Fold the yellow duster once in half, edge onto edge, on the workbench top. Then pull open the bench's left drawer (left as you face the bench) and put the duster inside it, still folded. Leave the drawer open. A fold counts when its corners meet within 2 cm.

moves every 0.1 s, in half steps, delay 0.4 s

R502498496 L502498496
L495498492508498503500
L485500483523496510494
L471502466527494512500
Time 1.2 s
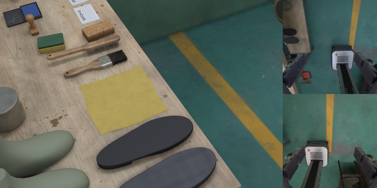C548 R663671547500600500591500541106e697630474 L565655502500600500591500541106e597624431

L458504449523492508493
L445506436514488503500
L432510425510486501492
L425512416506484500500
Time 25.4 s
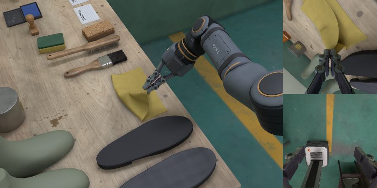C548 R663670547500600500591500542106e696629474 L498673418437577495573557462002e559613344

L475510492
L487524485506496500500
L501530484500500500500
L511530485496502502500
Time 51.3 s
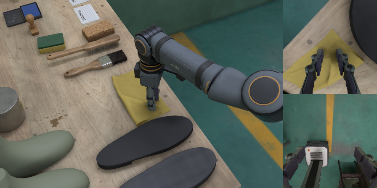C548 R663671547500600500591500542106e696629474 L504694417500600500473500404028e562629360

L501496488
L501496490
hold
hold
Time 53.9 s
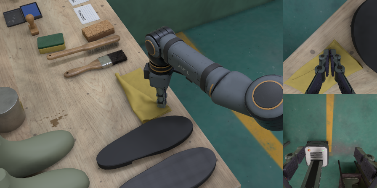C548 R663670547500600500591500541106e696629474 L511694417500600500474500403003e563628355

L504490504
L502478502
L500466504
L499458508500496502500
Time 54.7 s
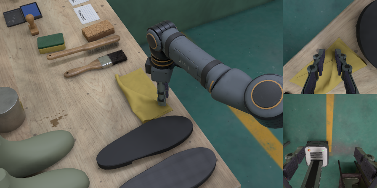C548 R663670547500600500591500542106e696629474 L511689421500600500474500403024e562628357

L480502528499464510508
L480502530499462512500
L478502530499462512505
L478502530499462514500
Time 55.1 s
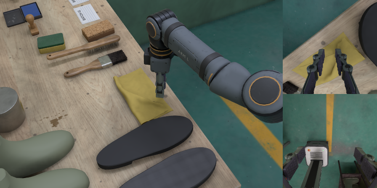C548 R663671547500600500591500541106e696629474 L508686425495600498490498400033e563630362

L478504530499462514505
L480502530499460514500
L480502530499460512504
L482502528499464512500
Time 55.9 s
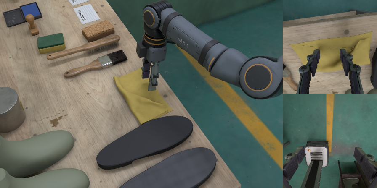C548 R663671547500600500591500541106e696629474 L499688437484598491540499408050e566635384

L497498508500488506500
hold
hold
hold
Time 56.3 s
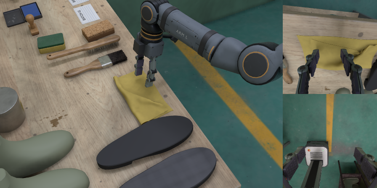C548 R663671547500600500591500541106e696629474 L496689441480597488554500416054e567633392

L504500500500498502500
L508502499498496502500
L510506499498494502500
L512506499498492502500
L512508499498492504500
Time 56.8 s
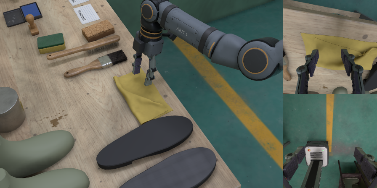C548 R663671547500600500591500541106e696629474 L496689442479597487558502418054e568633393

L510508499498494504500
L506508498
L504508498500498500500
L504510498
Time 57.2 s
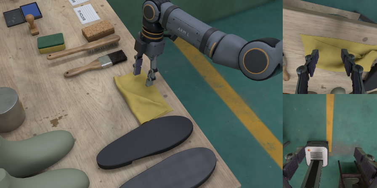C548 R663671547500600500591500541106e696629474 L497690442478596485561501421054e569634393

L504508500
L504508500
L504506498
L504506498
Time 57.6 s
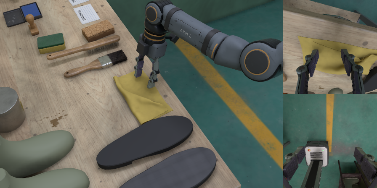C548 R663670547500600500591500541106e696629474 L498693442478596484563502422054e569634394

L504496498
hold
hold
hold
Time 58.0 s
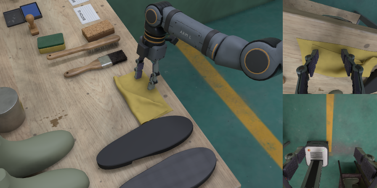C548 R663670547500600500591500542106e696629474 L498694442478596484563502422054e570634395

hold
hold
L502498498
L502500498
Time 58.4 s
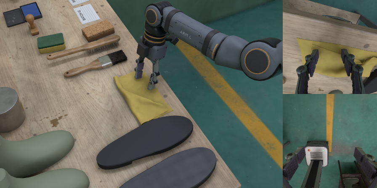C548 R663671547500600500591500541106e696629474 L498694442478596484563502422054e570635394

hold
hold
hold
hold
hold
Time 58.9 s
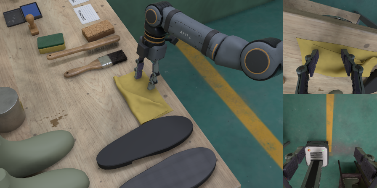C548 R663671547500600500591500541106e696629474 L498694442478596484563502422054e570634394

L504502500
hold
L502504502498504500500
L502504502498506500505
L500504504500508500500
L500504504502508500509
L500506504502506500500
L500504504500506500504
L500504504500506500500
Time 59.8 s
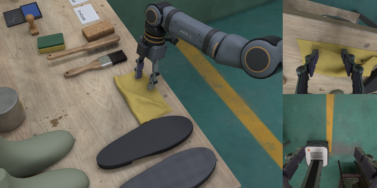C548 R663670547500600500591500542106e696629474 L497694442477596484560501420056e570634396

L500504504500506500503
L500504504500506500500
L500504504500506502504
L500504504502506502500
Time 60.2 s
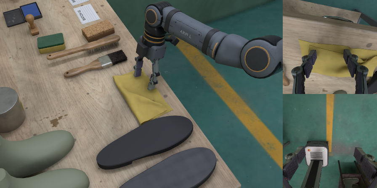C548 R663670547500600500591500541106e696629474 L497695443477596485557501418067e570634396

L500504502502506500504
L500504502
L500504502500504500503
hold
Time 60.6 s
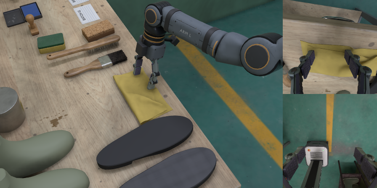C548 R663671547500600500591500541106e696629474 L497695444476596485554501416074e570633397

hold
L504502500500500502497
hold
L502502500500500500496
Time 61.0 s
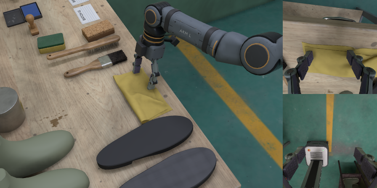C548 R663670547500600500591500541106e696629474 L496696445476596486552500414081e570633398

hold
hold
hold
hold
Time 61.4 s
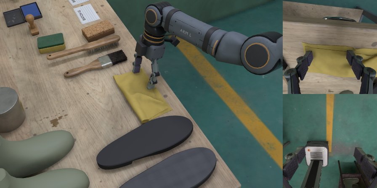C548 R663670546500600500591500541106e696629474 L496695445476596486552500414079e570633398

hold
hold
L504496498
L504488498
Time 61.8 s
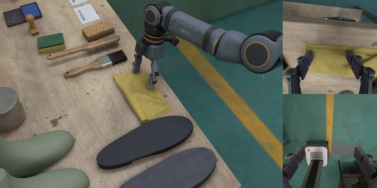C548 R663670547500600500591500541106e696629474 L496695445476596486552500414078e570633398

L508476499
L514464503502500500503
L525454506502498502500
L531452506504496504500
L531464506510486505496
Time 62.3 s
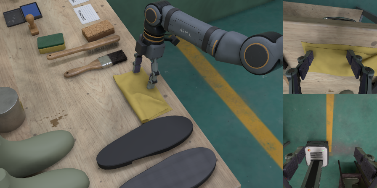C548 R663671547500600500591500541106e696629474 L496694445476596486552500414078e570633397

L524480504517478509491
L522492502521472510500
L524496502523470510494
L526498502525468510500
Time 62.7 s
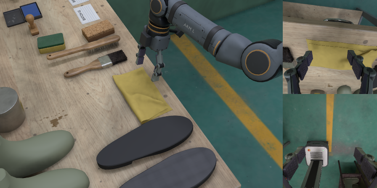C548 R663670547500600500591500542106e696629474 L501686447474596488554505416080e570636392

L530500504525468510495
L530500504523468512500
L528500504523470512496
L526500502523470512500
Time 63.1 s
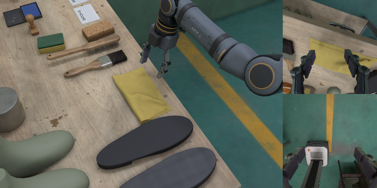C548 R663670547500600500591500541106e696629474 L505685448469595497569520430068e572640384

L526498502525470510495
L526498502525468510500
L528498502523468512496
L528500502523468512500
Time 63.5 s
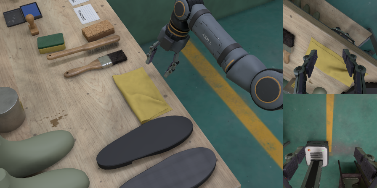C548 R663671547500600500591500541106e696629474 L511686448460592505580537453058e574644376

L526500504523470512495
L524502502523470512500
L524504502523470512495
L522504500523468512500
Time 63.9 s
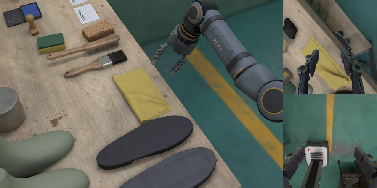C548 R663670547500600500591500541106e696629474 L515686449451587510584549477050e578647371

L522504502525468512496
L520506500523470512500
L520510500523470512496
L522514500519472514500
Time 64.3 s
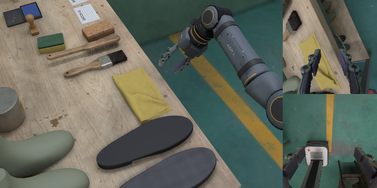C548 R663670547500600500591500541106e696629474 L519687450444582512582557499043e583651368

L524524500516474519500
L524552500502482526500
L524580498488490531500
L518596495483496534500
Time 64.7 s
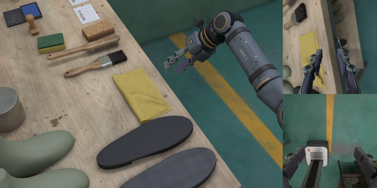C548 R663670547500600500591500541106e696629474 L523690450434574511574562527036e591655368

L507596491483498532500
L493586485486500525500
L482570479489502517500
L480548476495502510500
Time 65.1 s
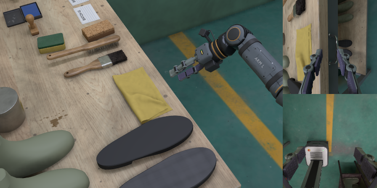C548 R663671547500600500591500542106e696629474 L526702450422562503560575528036e606661374

L484530479497500506500
L491516487498500504500
hold
hold
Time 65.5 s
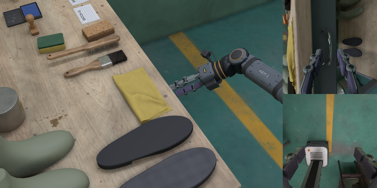C548 R663671547500600500591500541106e696629474 L524717447414551499550584523036e609661379

hold
hold
hold
hold
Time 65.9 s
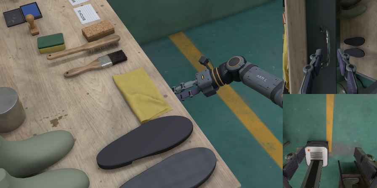C548 R663671547500600500591500541106e696629474 L522719445413550499548585522036e608661379

L498498498
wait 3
L492502499
L482506497
L470512498
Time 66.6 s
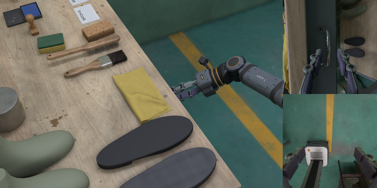C548 R663671547500600500591500541106e696629474 L522719445413550499548585522036e608661379

L464516497
L462516497
L464514497
L470512498
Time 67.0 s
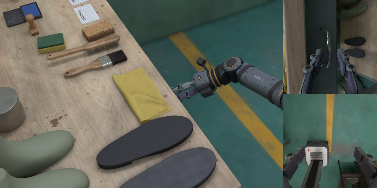C548 R663670547500600500591500542106e696629474 L519720445413550499548585522036e606660381

L478508496498500498500
L488502497
L498500498500500500500
hold
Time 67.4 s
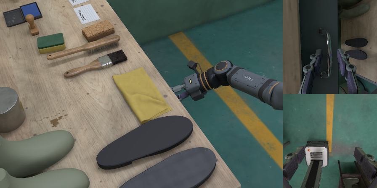C548 R663671547500600500591500541106e696629474 L511724445413550499548585522036e601658385

L504498500500500500471
hold
hold
hold
